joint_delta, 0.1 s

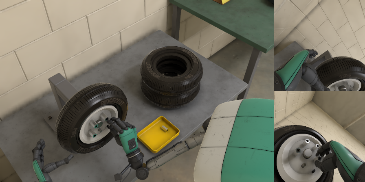R joints 46 21 -84 76 99 95 -52, 577 -88 257, 99 -17 0, -3 -20 98, 10, tips 15 33 124, 23 59 125, 6 57 125, -10 42 57, -22 41 51. L joints 29 13 -3 73 95 -44 10, 646 126 274, 19 -98 -1, -98 -19 1, 96, tips 15 21 118, 21 -115 119, 4 -115 120, -13 -116 117, -28 -113 96. Torso joints 267. Base. Camera 25 358 1208, 45 -50 -74, -77 -64 -4

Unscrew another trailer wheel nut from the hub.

R552608426595473367270490t501512496i499492497m500494497r499500500l501500500 L500499501496502499496500t500499500i500500500m500501500r500500500l500501500 T501 B500500500
